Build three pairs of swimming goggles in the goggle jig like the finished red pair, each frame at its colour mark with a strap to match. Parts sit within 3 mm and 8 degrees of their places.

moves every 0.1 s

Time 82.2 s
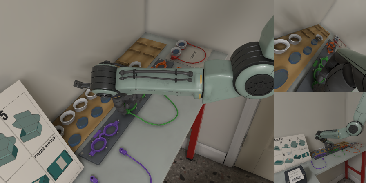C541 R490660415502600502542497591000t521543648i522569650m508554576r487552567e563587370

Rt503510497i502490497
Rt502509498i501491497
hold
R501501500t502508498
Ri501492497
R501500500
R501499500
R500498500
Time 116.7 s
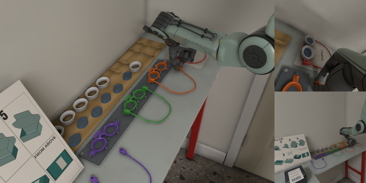C541 R542663479499600499576502565001t520543647i522571649m508554576r486552568e576588392

R499490500t500503500
R496485503500498500500i500498500m500500501
R491484505500496500500r501499501
R490488505500493500500t501504499i500497499
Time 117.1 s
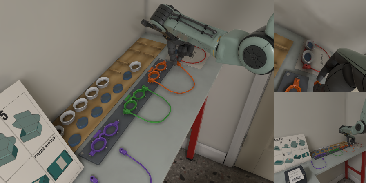C541 R540656481499600499573502568000t520543648i522571650m508554576r486552568e576588392

R491495505500489500500i500495499m500500501
R491499505500486500500
R491499504500486500500t500504499
R492499504500486500500
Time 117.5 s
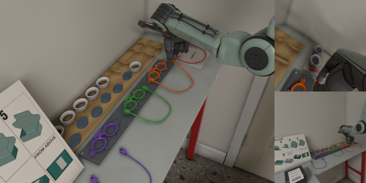C541 R536656483500600498558502582000t520543648i521570650m508554577r487551569e577588390

R492499504501486501500
R492499505501487501500t500505499
R493500505500487500500
R492501505500489500500
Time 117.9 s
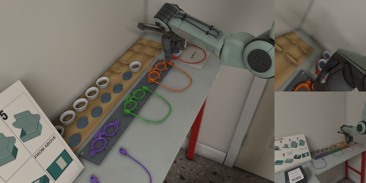C541 R532656485500600498540502592000t520547647i522567649m508554577r487551569e578589389

R491503504500492501500i500498500
R501500499500501500500t499497502i499503502m499499513r500497511
Rt499499502i500500502
Rt499501501i500498501
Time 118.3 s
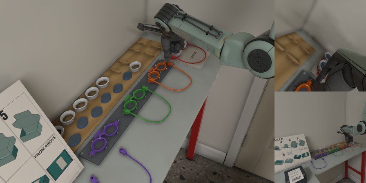C541 R532656485500600498539502592000t520545649i522569650m508552587r487548577e578589389

Rt500505500i501494500
Rt500503499i500497499
Rt500506498i501494498m500500497r500501498
R501500500500502500500t500507498i501493498m501499496r500500496
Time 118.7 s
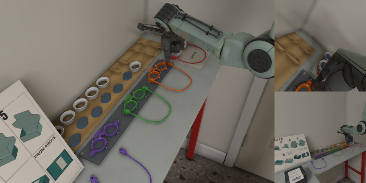C541 R532656485500600498539502592000t519549648i522564650m507553588r487549578e578589389

R502500500500505500500i501493498
R502500499500509500500t501504499i501496498m500500499r500499499
R502501498500511500500t500501499i500499499m500500502r500500502
R503502498500512500500t500495500i499504500m500501503r500500504
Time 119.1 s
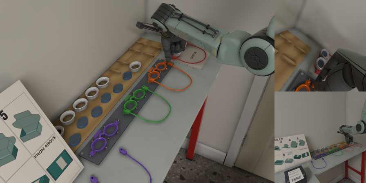C541 R533656484500600498550502587000t519549648i522565650m508552587r487548577e577588391

R503502498501512499500t500497500i500502500m500500503
R503501498500512499500t500494500i499504500
R503501498500512500500t501498500i500502500
R502501499500510500500t500495500i499505500
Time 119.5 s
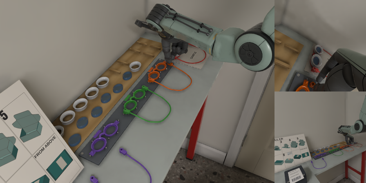C541 R534657484499600499565501576000t519544648i522568650m508552590r487548580e574587393

R502501499500508500500t500498500i500502500
R501500499500506500500t500495500i499505500
R501500499500504499500t500496500
hold
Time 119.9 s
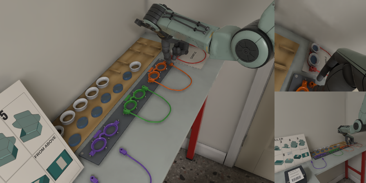C541 R535657483500600499573500569005t519539648i521573650m508552590r487548580e572586395

hold
Ri500501500
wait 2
R500501500500500501500
R500502499
R500503499
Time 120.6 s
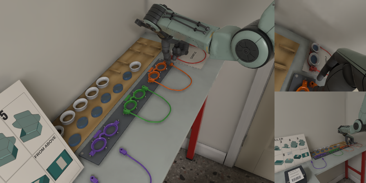C541 R535657483499600499573501569006t519538648i521574650m508552590r487548580e572586395

R500504499
R500504499499499501500
R500504499
R501504500500500500500
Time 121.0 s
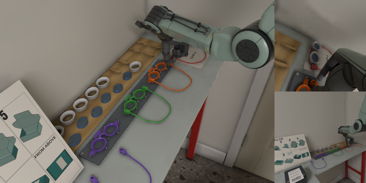C541 R535659483498600498572502569006t519538648i521574650m508552590r487548580e572586395

R500504500
R500504500
R500503500
R500500500
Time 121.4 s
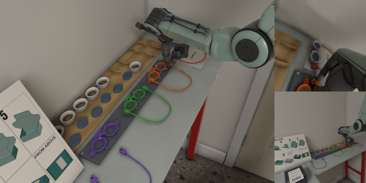C541 R535661483499600499572502569006t519538648i521574650m508552590r487548580e572586395

hold
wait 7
Rt500503500i500497500
Rt500504500i500496500
hold
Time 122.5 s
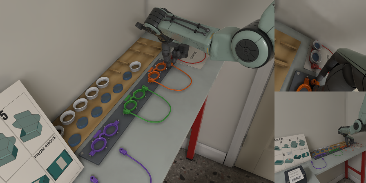C541 R535660483499600499572502569004t519539648i521573650m508552590r487548580e572586395

Rt500504500i500495500
Ri501495500
R500501499t500501500i500498500
Rt501504498i501495498m500500498r500500498
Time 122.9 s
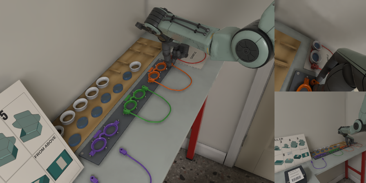C541 R535660483499600499572502569000t519542649i521570651m508552590r487548580e572586395

Rt501507498i501494497m500499496r500500496
R500501500
Rt500508498i501493498m500500496r500500496
Rm500500496r500500497
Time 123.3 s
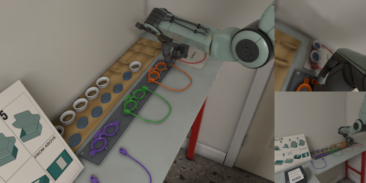C541 R535661483499600499572502569000t520542648i522569650m508552586r487548576e572586395

Rm500500496r500500497
Rt501508498m500500496r500501497
R500498500
R500495500m500500496r500501497
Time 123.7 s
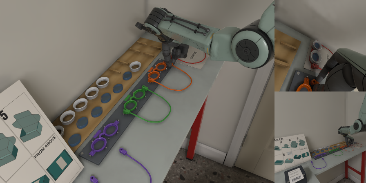C541 R535660483499600499572502569000t519543648i522569650m508552581r487549572e572586395

R499492501500498500500
R498491501500495500500m500500497r500501497
R496492503500492500500
R494494505500490500500m500501498r500501498
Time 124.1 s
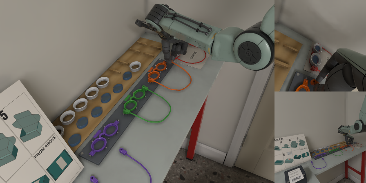C541 R535657483499600498568502573000t519543648i522569650m508552578r487550569e573587394

R494497505500490500500
R495500504500490500500m500502499r500502499
R496501504500491500500
R497501503500494500500
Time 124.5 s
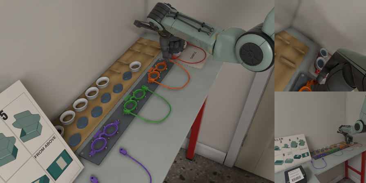C541 R532656486499600498555502583000t519543648i522569650m508554576r487552567e574587393

R499501501500497501500
hold
R500500500501500500500
R500500500
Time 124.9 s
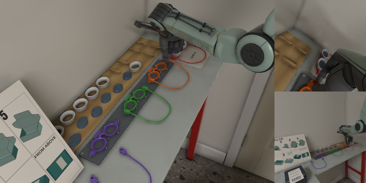C541 R531656486499600498553502585000t519543648i522569650m508554576r487552567e575587393

hold
R499500500498500498500
R498501500496500495500
R498502501496500495500
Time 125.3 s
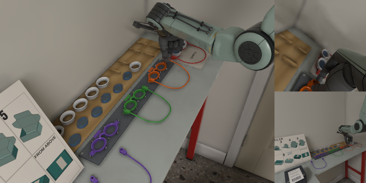C541 R531657486503600496553502585000t519543648i522569650m508554576r487552567e573586395

R499503501
R500503500
R500502500
R500503499
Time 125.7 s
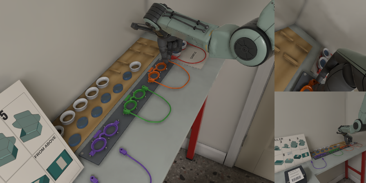C541 R531658486505600494553503585000t519543648i522569650m508554576r487552567e571585396

R500504500
R500504500
hold
R500500500
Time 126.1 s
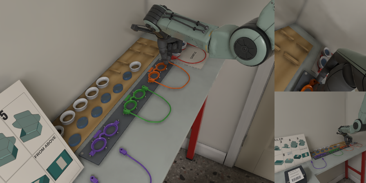C541 R531659486505600494553503585000t519543648i522569650m508554576r487552567e571585396

hold
hold
hold
hold
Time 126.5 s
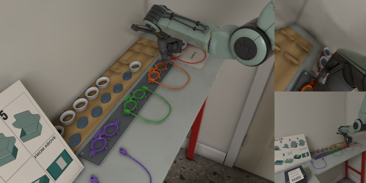C541 R531659486505600494553503585000t519543648i522569650m508554576r487552567e571585396

hold
Rt502508498i501492498
R500501500500500499500t502514496i502487496m500500501r500499501
R500502500499500498500t503517494i503483494
R499503500499500498500t503518494
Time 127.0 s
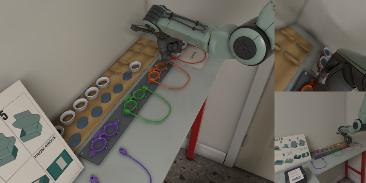C541 R531659486506600494553502585000t519543648i522568650m508554576r487552568e570585397

R500503500499500498500t503518494i503483494m500500499
R500503500499500498500
Rr499501499
hold
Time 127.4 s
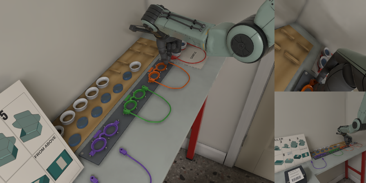C541 R531659486508599492553502585000t519544648i522568650m508554576r487551568e569584398

R501504500
hold
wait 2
R500502499t503516494i502485494
R500500499t502511496i501489496
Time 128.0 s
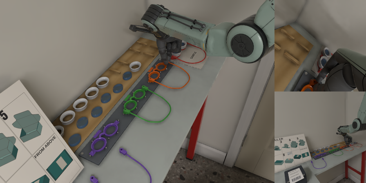C541 R531659486508599492553502585000t519544648i522568650m508554576r486552567e569584398

Rt501504499i501496499
Rt499500500i500501500
Rt500499500
Ri500501500
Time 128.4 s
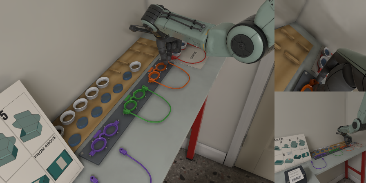C541 R531659486508599492553502585001t519542649i522570650m508554576r486552567e569584398

Rt500499500
Rt500497500i500503500
Rt500495500i499506500m500498503r500498503
Rt500495500m500499504r500499506
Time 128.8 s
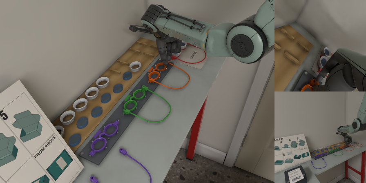C541 R531659486508599492553502585004t519540649i522571650m508554576r486552567e569584398

Rt500498500i499503500m500499509r500499507
Rm500500506r501499507
Rt500501500r501499506
Rm500500503r501498505
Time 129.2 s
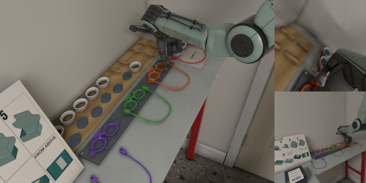C541 R531659486508599492553502585008t519537649i521576650m508553584r486550576e569584398

hold
Rm500500503
Rm499500503
R500499500501500501500
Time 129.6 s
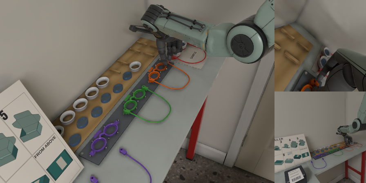C541 R531659486508599492553502585008t519537649i521576650m508552587r487548579e569584398

R499498501502499503500m500500502
R498499501503499504500
R498500501504499504500m500500501
R498500502504499503500
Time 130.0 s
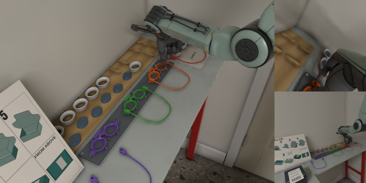C541 R530659487503600497551501586008t519537649i521575650m508552589r487548579e572586395

R499501502503499503500
R499502501
R500502500
hold
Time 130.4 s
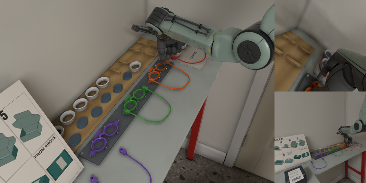C541 R530660487501600499551500586008t519537649i521575650m508552589r487548579e573586394

R500501500
hold
hold
Rt500501500i500497500
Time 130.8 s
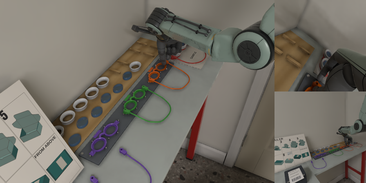C541 R530660487501600499551500586008t519537649i521575650m508552589r487548579e573586394

Rt500505500i501494500
Ri501494500
Rt500499500i501494500
Rt500499500i501494500
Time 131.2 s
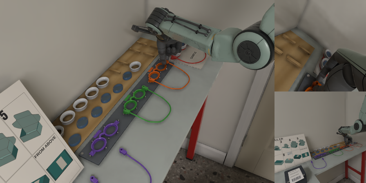C541 R530660487501600499551500586003t519539649i522569651m508552589r487548579e573586394

Rt500502499i500498499
Rt501507499i501495498m500500499r500500499
Rt501511498i501493497m500500496r500500496
hold
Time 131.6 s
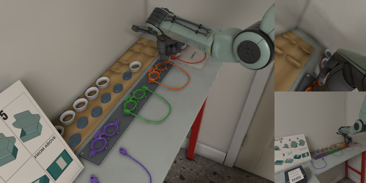C541 R530660487501600499551500586001t520539649i522567650m508552588r487548578e573586394

Rm500500496r500500496
Rm500500496r500500497
Rr500500497
Rm500500496r500500497
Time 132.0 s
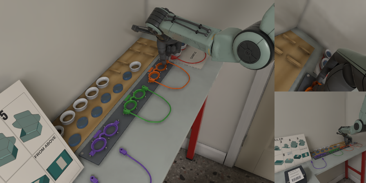C541 R530660487501600499551500586001t520540649i522567650m508553583r487549573e573586394

Rt500510497i501491497m500500496r500501497
R500502500t501517494i503485494
R499504500t501521493i503481493m500500497r500501498
R499505500m500501497r499501498
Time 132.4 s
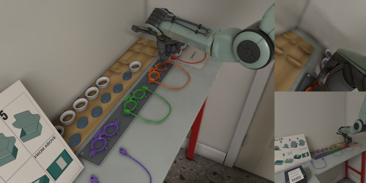C541 R529660487500600499551500586000t520541649i522566650m508553578r487550570e572586394

R499506500t501521493i503481493
Rm500501498r500501498
R500505500r500502498
hold
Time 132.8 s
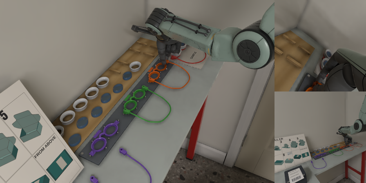C541 R529660487500600500551500586000t519541649i522566650m508554576r486551568e572586395

hold
hold
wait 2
R500503499t501518494i502486494
R500502499t501512496i502490496
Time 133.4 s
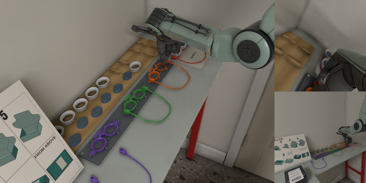C541 R529660487500600500551500586000t520541649i522566650m508554576r486552567e572586395

R500501499t500504499i501497499
Rt500499500i500499500
Ri499500500
Rt500499500i499500500
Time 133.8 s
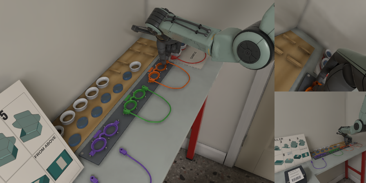C541 R529660487500600499551500586002t520539649i522567650m508554576r486552567e573586394

Rt500499500i500501500
Rt500497500i500503500
Rt500495500i500505499
Rt500495500i499505499
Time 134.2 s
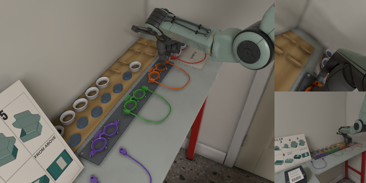C541 R529660487501600499551500586006t519537649i522569650m508554576r486552567e573586394

hold
Rt500499500i499501500
Ri500499501
Rt500501500
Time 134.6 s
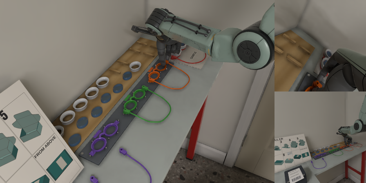C541 R529660487501600499551500586010t519534649i521573650m508554576r486552567e573586394

hold
hold
R499498500500504500500t500501500
R499497500500508500500
